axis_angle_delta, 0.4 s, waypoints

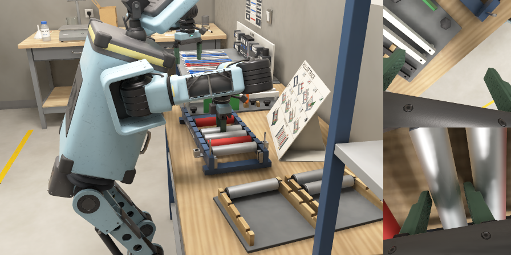R 389 -29 61, -1 0 -100, -10 -100 0, 45. L 370 328 264, 0 0 -100, -93 -36 0, 110. Base. Camera -108 -1299 682, 26 88 -41, 96 -29 -2

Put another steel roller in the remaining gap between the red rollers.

right position: 0.0 0.0 1.1; rotation: -0.33 0.04 -0.94 0.1; gripper: 4.3
base: 0.0 0.0 0.0
